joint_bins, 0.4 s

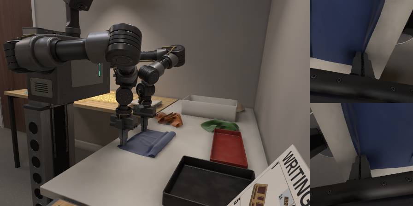R joints 100 -2 -116 124 -62 -6 123, 342 -37 793, 0 0 -100, 100 0 0, 2. L joints 98 19 -118 136 -66 -13 112, 347 164 793, 0 0 -100, -100 1 0, 4. Torso joints 655. Base. Camera 765 -765 1161, -36 91 -22, 93 38 5

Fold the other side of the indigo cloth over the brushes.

128 129 128 127 128 129 127 16 128 129 128 127 128 129 126 0 128 128 128 128
